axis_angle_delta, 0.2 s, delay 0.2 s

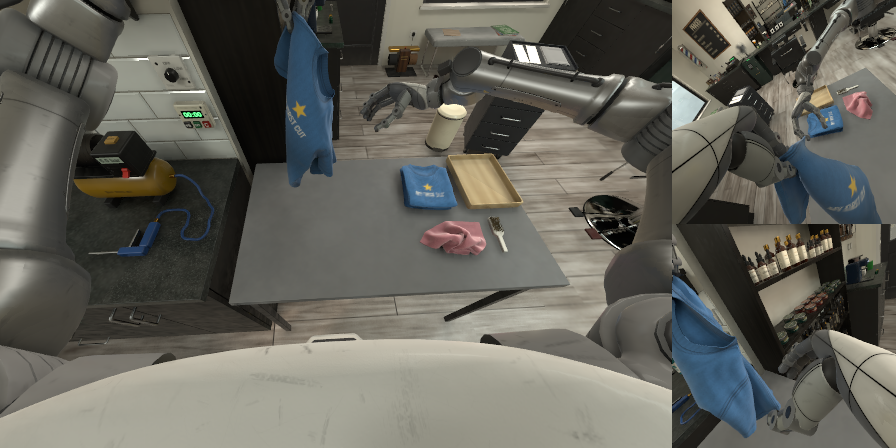R 696 -134 317, -28 77 -57, 94 34 0, 54, tips 13 15 134, 24 86 135, 6 86 135, -12 86 131. L 697 46 523, 0 0 -100, -32 95 0, 0, tips 17 -44 135, 24 -56 136, 8 -55 136, -11 -52 132. Base. Camera 127 -5 680, 54 -3 -84, -5 -100 0

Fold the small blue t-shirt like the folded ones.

right position: 0.0 0.0 0.0; gripper: 5.4; thumb: 0.0 0.0 0.0; index: 0.0 0.1 0.0; middle: 0.0 0.0 0.0; ring: 0.0 0.0 0.0
left position: 0.2 -0.1 0.0; rotation: 0.00 0.00 -1.00 14.8; thumb: 0.3 -2.6 -1.0; index: -0.2 1.6 -0.6; middle: -0.2 0.9 -0.4; ring: 0.0 -0.1 0.0
base: 0.0 0.0 0.0
